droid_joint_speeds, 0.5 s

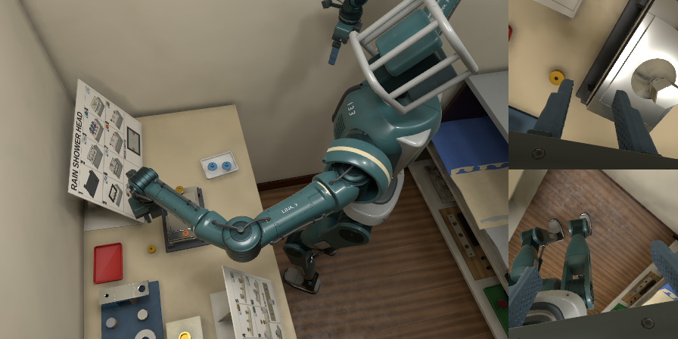R joints 13 143 12 138 146 -70 37, 249 -251 347, 0 0 -100, 0 -100 0, 110. L joints 84 62 -91 71 89 -82 -25, 511 465 133, 1 0 -100, -56 -83 0, 40. Torso joints 461. Base. Camera 90 779 1195, 19 -48 -85, -89 -46 6

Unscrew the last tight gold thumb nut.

[0.00, 0.00, 0.00, 0.00, 0.00, 0.00, 0.00, 0.00, -0.02, -0.26, -0.03, 0.33, -0.08, 0.04, -0.92, 0.63, 0.000, 0.000, 0.000, 0.000]
